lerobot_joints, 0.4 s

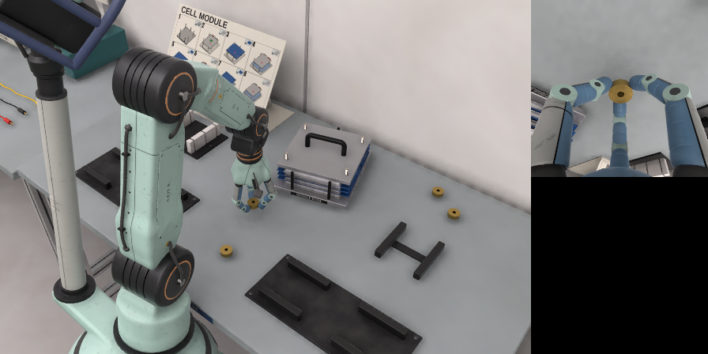R joints -10 -4 132 -3 40 -100, 305 53 48, 4 0 -100, -38 93 -1, 25, tips 0 -19 147, 19 11 147, -18 11 147. Torso joints 169. Base. Camera -400 -621 991, 56 50 -66, 65 -76 -2
{"j1.pos": -9.9, "j2.pos": -4.4, "j3.pos": 131.8, "j4.pos": -3.4, "j5.pos": 39.6, "j6.pos": -99.7, "grip.pos": 18, "thumb_x.pos": 0.0, "thumb_y.pos": -18.8, "thumb_z.pos": 146.7, "index_x.pos": 19.2, "index_y.pos": 11.3, "index_z.pos": 146.8, "middle_x.pos": -17.9, "middle_y.pos": 10.6, "middle_z.pos": 146.5, "t1.pos": 169.0, "forward.pos": 0.0, "left.pos": 0.0, "turn_left.pos": 0.0}

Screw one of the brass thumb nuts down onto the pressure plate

{"j1.pos": -11.1, "j2.pos": -3.8, "j3.pos": 118.0, "j4.pos": -2.9, "j5.pos": 51.0, "j6.pos": -132.8, "grip.pos": 6, "thumb_x.pos": 0.0, "thumb_y.pos": -7.2, "thumb_z.pos": 141.8, "index_x.pos": 4.8, "index_y.pos": 3.3, "index_z.pos": 139.9, "middle_x.pos": -5.2, "middle_y.pos": 2.8, "middle_z.pos": 139.9, "t1.pos": 169.0, "forward.pos": -0.2, "left.pos": -0.1, "turn_left.pos": 0.0}
